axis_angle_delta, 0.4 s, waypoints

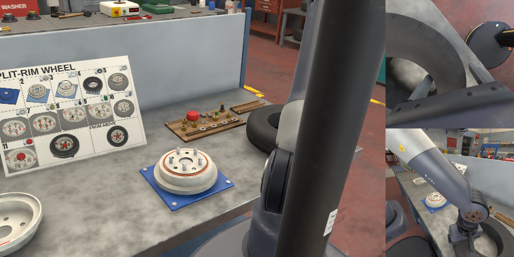R 320 -369 55, 0 1 -100, -89 46 0, 92. Base. Camera -207 404 573, 73 -49 -48, -55 -83 2

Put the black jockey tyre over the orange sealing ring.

position: 0.2 0.1 -1.8; rotation: -0.82 -0.57 0.00 0.1
